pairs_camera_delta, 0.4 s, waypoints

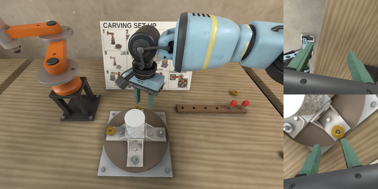R 8 28 445, 0 74 67, -86 -35 38, 40. L -480 128 233, -1 64 77, 2 -77 64, 68. Base. Head 0 50. Camera 467, 0 -64 -77

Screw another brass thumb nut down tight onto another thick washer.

R: position x=+94 y=-22 z=+17 rotation rx=+1.5 ry=-25.1 rz=-23.6 | L: position x=+1 y=+0 z=+0 rotation rx=+0.0 ry=+0.0 rz=+0.0 | base forward=+0 left=+0 turn_left=+0.0 | head pan=+0.1 tilt=+0.0
